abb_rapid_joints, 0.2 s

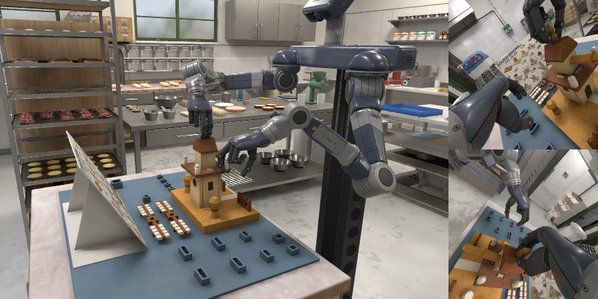R joints 29 87 -76 75 106 -65 -34, 546 -12 1178, 4 10 -99, 23 97 11, 9, tips 15 36 123, 24 61 125, 5 59 124, -10 43 56, -22 42 51. L joints 52 40 -58 110 41 -71 3, 534 164 1112, 26 -15 -95, -88 38 -30, 48, tips 15 -15 124, 24 -78 125, 6 -78 125, -10 -40 66, -21 -39 60. Torso joints 706. Base. Camera 997 977 1448, -45 -85 -28, -88 47 1
T_ROB_R: MoveAbsJ [28.6,87.1,-76.4,75.5,105.5,-64.6,-33.8], vmax, fine, tool0;
T_ROB_R: g_MoveTo 9.2;
T_ROB_R: Set_thumb [14.8,36.1,122.9];
T_ROB_R: Set_index [24.0,61.5,124.7];
T_ROB_R: Set_middle [5.5,59.1,124.0];
T_ROB_R: Set_ring [-10.1,42.6,55.8];
T_ROB_R: Set_little [-21.8,41.6,50.8];
T_ROB_L: MoveAbsJ [52.0,39.7,-57.5,110.0,41.0,-71.5,2.8], vmax, fine, tool0;
T_ROB_L: g_MoveTo 47.7;
T_ROB_L: Set_thumb [14.5,-15.1,124.2];
T_ROB_L: Set_index [23.7,-77.8,125.4];
T_ROB_L: Set_middle [6.0,-77.8,125.2];
T_ROB_L: Set_ring [-9.9,-39.9,65.9];
T_ROB_L: Set_little [-21.1,-38.7,59.6];
Set_torso [705.6];
Set_base [0.0,0.0,0.0];

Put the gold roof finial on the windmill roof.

T_ROB_R: MoveAbsJ [28.5,87.1,-76.4,75.3,105.6,-64.8,-33.9], vmax, fine, tool0;
T_ROB_R: g_MoveTo 11.8;
T_ROB_R: Set_thumb [14.8,34.5,122.9];
T_ROB_R: Set_index [23.4,64.0,124.7];
T_ROB_R: Set_middle [5.4,61.0,124.0];
T_ROB_R: Set_ring [-10.5,42.1,56.0];
T_ROB_R: Set_little [-21.4,41.6,50.8];
T_ROB_L: MoveAbsJ [43.6,43.0,-55.3,101.9,38.5,-69.5,9.9], vmax, fine, tool0;
T_ROB_L: g_MoveTo 47.4;
T_ROB_L: Set_thumb [14.6,-15.2,124.3];
T_ROB_L: Set_index [23.7,-78.1,125.3];
T_ROB_L: Set_ring [-9.9,-39.9,65.8];
T_ROB_L: Set_little [-21.3,-39.2,59.2];
Set_base [0.0,0.1,0.0];
